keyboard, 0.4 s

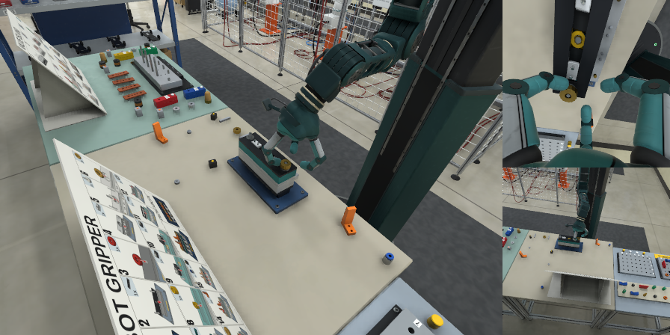R 115 446 505, 0 100 0, 95 1 32, 51, tips 0 -37 138, 28 16 136, -27 16 136. Base. Camera 551, 2 68 73, 100 -4 0

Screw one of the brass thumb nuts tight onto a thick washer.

> a25 s18 x5 thumb 0 1 1
